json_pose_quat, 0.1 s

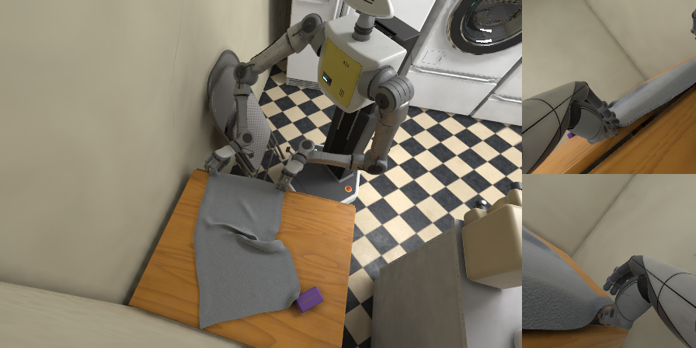R 732 -65 779, 70 14 -70, 69 13 71, 36, tips 14 24 134, 25 77 135, 7 77 135, -11 78 131. L 488 171 773, 63 33 -71, -62 -33 -71, 0, tips 17 -41 135, 27 -53 135, 9 -53 136, -11 -52 132. Camera 846 659 1889, -24 -46 -86, -87 49 -2
{"right": {"position": [0.732, -0.065, 0.779], "rotation": [0.243, 0.586, 0.713, 0.298], "gripper": 0.036, "thumb": [0.014, 0.024, 0.134], "index": [0.025, 0.077, 0.135], "middle": [0.007, 0.077, 0.135], "ring": [-0.011, 0.078, 0.131]}, "left": {"position": [0.488, 0.171, 0.773], "rotation": [0.327, -0.792, 0.475, -0.199], "gripper": 0.000, "thumb": [0.017, -0.041, 0.135], "index": [0.027, -0.053, 0.135], "middle": [0.009, -0.053, 0.136], "ring": [-0.011, -0.052, 0.132]}}

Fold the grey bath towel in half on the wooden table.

{"right": {"position": [0.733, -0.060, 0.783], "rotation": [0.239, 0.578, 0.720, 0.300], "thumb": [0.015, 0.024, 0.134]}, "left": {"position": [0.488, 0.171, 0.772], "thumb": [0.021, -0.070, 0.123], "index": [0.021, -0.037, 0.129], "middle": [0.006, -0.044, 0.131]}}
